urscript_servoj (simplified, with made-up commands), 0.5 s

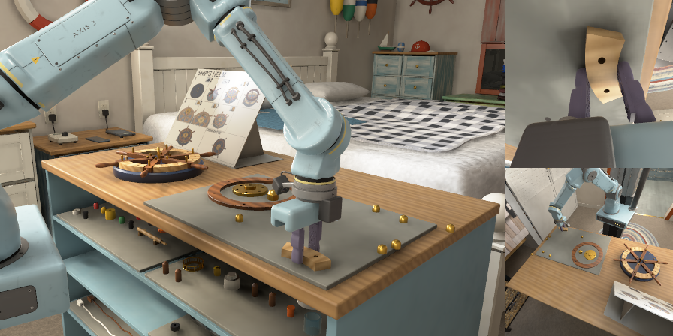R joints 4 51 -36 100 27 51 4, 530 -247 22, -1 -1 -100, -98 -21 1, 29. Torso joints 505. Base. Camera 95 -767 332, 51 82 -25, 85 -53 1
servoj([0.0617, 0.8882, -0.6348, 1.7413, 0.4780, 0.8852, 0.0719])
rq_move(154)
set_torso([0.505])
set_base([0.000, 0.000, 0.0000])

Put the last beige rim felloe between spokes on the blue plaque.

servoj([0.0383, 0.8469, -0.6506, 1.7533, 0.4371, 0.9132, 0.0726])
rq_move(255)
set_base([0.000, 0.000, -0.0003])
